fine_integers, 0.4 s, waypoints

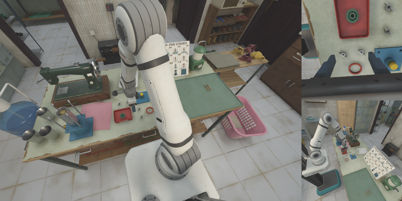R 454 113 130, -1 1 -100, 100 -4 -1, 75. Base. Camera -7 129 801, 56 -17 -81, -30 -96 0
45357,11265,12977,-22561,-21735,12,7480,0,0,0

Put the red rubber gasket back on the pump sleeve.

45485,-239,4723,-22609,-21764,35,7480,9,3,1
